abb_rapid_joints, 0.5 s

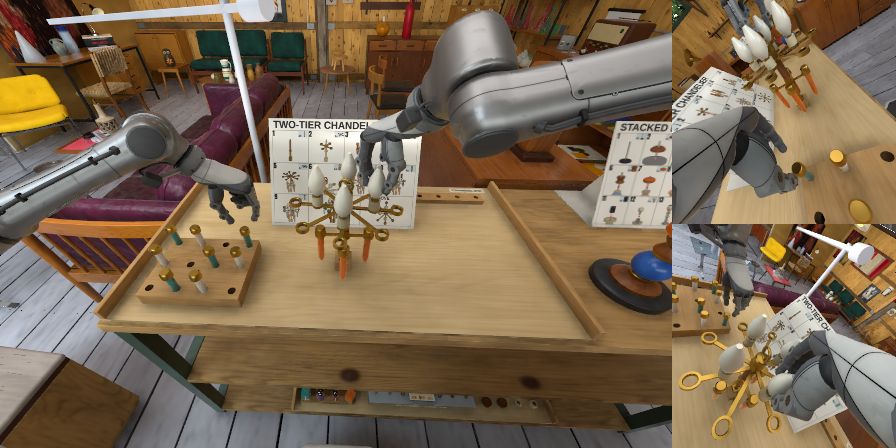R joints 113 65 -94 132 79 -50 62, 550 -57 1065, -1 -1 -100, 79 61 -1, 26, tips 15 28 134, 26 71 136, 7 71 135, -11 46 60. L joints 50 68 -34 116 101 -72 -22, 582 245 938, 0 0 -100, -26 97 0, 21, tips 14 -25 135, 16 -78 136, 7 -47 80, -11 -44 71. Torso joints 628. Base. Camera 139 4 1333, 74 3 -67, 4 -100 0
T_ROB_R: MoveAbsJ [113.3,65.4,-94.2,131.9,79.2,-50.2,62.0], vmax, fine, tool0;
T_ROB_R: g_MoveTo 26.3;
T_ROB_R: Set_thumb [14.9,28.4,133.9];
T_ROB_R: Set_index [25.6,71.2,135.6];
T_ROB_R: Set_middle [6.7,70.5,135.4];
T_ROB_R: Set_ring [-11.0,46.2,60.0];
T_ROB_L: MoveAbsJ [49.5,68.3,-34.0,115.7,100.9,-71.5,-22.3], vmax, fine, tool0;
T_ROB_L: g_MoveTo 21.3;
T_ROB_L: Set_thumb [14.3,-24.7,134.5];
T_ROB_L: Set_index [16.0,-77.6,135.9];
T_ROB_L: Set_middle [6.9,-46.9,80.0];
T_ROB_L: Set_ring [-10.7,-43.5,70.9];
Set_torso [627.9];
Set_base [0.0,0.0,0.0];

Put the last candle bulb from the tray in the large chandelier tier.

T_ROB_R: MoveAbsJ [122.7,49.9,-98.1,130.0,84.0,-83.5,126.9], vmax, fine, tool0;
T_ROB_R: g_MoveTo 11.5;
T_ROB_R: Set_thumb [12.9,50.1,127.2];
T_ROB_R: Set_index [23.8,59.4,132.3];
T_ROB_R: Set_middle [5.9,60.0,131.9];
T_ROB_R: Set_ring [-10.9,46.1,60.3];
T_ROB_L: MoveAbsJ [49.4,68.3,-34.0,115.7,100.8,-71.4,-22.3], vmax, fine, tool0;
T_ROB_L: Set_thumb [14.0,-24.8,134.5];
T_ROB_L: Set_index [15.8,-77.1,135.9];
T_ROB_L: Set_middle [6.7,-47.0,79.5];
T_ROB_L: Set_ring [-10.7,-43.7,70.5];
Set_torso [628.9];
